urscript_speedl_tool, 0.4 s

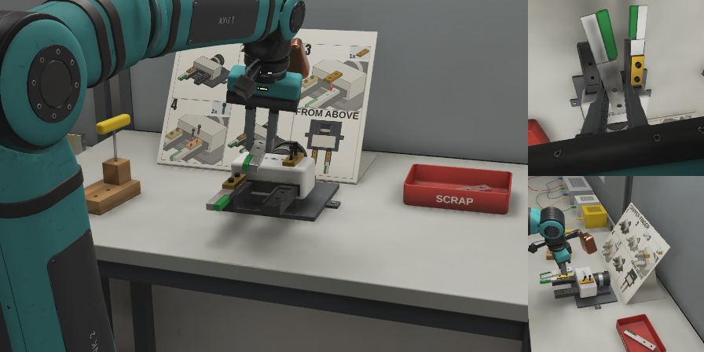R -14 390 1254, -10 98 19, -98 -12 14, 21. Base. Camera 536, -1 34 94, 100 2 0

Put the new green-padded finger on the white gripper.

speedl(in_tool([0.017, -0.049, 0.117, 0.01, -0.01, 0.06]), a=5)
rq_move(255)
set_base([0.000, 0.000, 0.000])
